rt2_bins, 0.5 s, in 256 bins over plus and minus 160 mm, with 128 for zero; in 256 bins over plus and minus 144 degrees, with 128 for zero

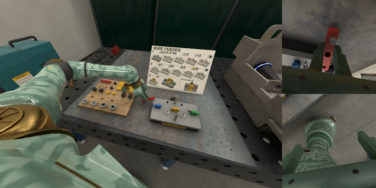R 335 -195 333, 0 0 -100, 0 -100 0, 110. L 508 257 46, 21 -43 -88, 91 42 1, 19. Base. Head 35 44. Camera 147 47 493, 59 41 -70, 57 -82 0

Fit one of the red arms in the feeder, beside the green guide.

0 128 128 128 128 128 128 0 138 85 168 134 131 127 233 128 128 128 128 128
